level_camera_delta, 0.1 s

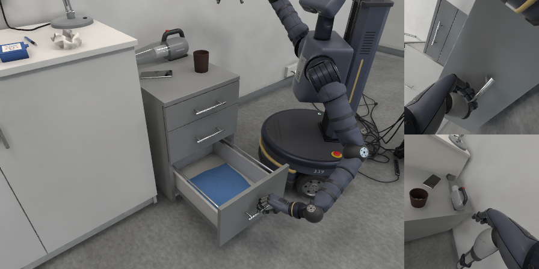R 135 267 1572, 0 100 0, -99 0 12, 96, tips 15 -12 123, 21 106 124, 4 106 125, -13 107 122, -28 104 102. L 245 978 837, -58 80 15, 53 51 -68, 5, tips 15 -38 123, 22 -57 126, 4 -59 126, -13 -54 122, -28 -53 109. Camera 1140, -1 57 82, 100 2 0

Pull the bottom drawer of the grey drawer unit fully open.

R500500501 L536500460500501499495t505463478i498523489m501512493r501507497l500500500
